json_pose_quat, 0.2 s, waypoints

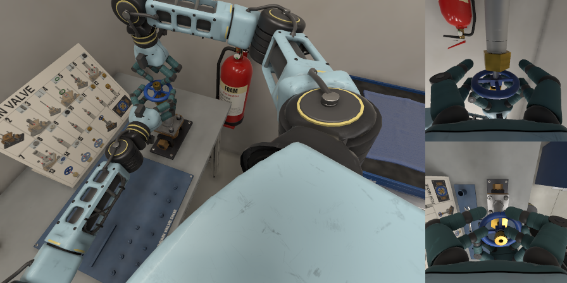R 515 -340 255, 3 -10 -99, -95 -31 0, 25, tips 19 -21 109, 19 20 109, -19 20 109, -19 -21 109. L 493 -301 234, 44 -90 -7, 90 44 0, 74, tips 19 45 131, 19 -45 131, -19 -48 131, -19 48 131. Base. Head -52 58. Camera 96 -57 668, 32 -42 -85, -79 -61 0
{"right": {"position": [0.515, -0.340, 0.255], "rotation": [0.030, 0.809, -0.586, 0.040], "gripper": 0.025, "thumb": [0.019, -0.021, 0.109], "index": [0.019, 0.020, 0.109], "middle": [-0.019, 0.020, 0.109], "ring": [-0.019, -0.021, 0.109]}, "left": {"position": [0.493, -0.301, 0.234], "rotation": [0.578, 0.387, 0.621, -0.361], "gripper": 0.074, "thumb": [0.019, 0.045, 0.131], "index": [0.019, -0.045, 0.131], "middle": [-0.019, -0.048, 0.131], "ring": [-0.019, 0.048, 0.131]}, "base": [0.000, 0.000, 0.000], "head": [-0.910, 1.010]}

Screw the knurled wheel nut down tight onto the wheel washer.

{"right": {"position": [0.515, -0.316, 0.255], "rotation": [0.030, 0.809, -0.586, 0.041], "thumb": [0.019, -0.020, 0.109], "middle": [-0.019, 0.021, 0.109]}, "left": {"position": [0.494, -0.301, 0.234], "index": [0.019, -0.046, 0.131], "middle": [-0.019, -0.029, 0.131], "ring": [-0.019, 0.026, 0.130]}}
